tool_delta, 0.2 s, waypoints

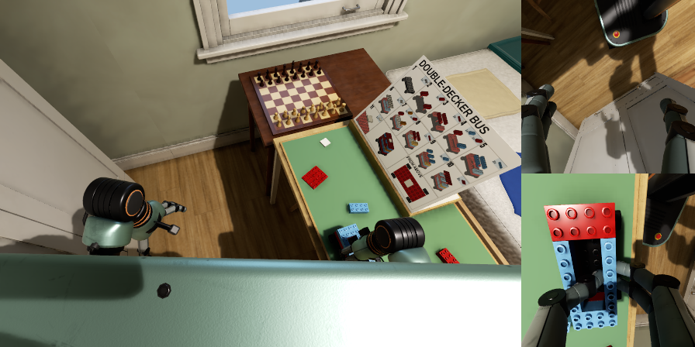R 274 734 111, -7 100 -2, -95 -7 -31, 9, tips 0 -11 145, 12 15 146, -12 14 146. L -252 621 150, 0 100 0, -38 0 -92, 126, tips 0 75 145, 12 -74 147, -12 -74 147. Base. Camera 817, 0 89 46, 100 0 0

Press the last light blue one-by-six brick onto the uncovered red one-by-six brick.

R503500505500501500491t500529483i500477489m500475488 L500499499500500500500 B500500500
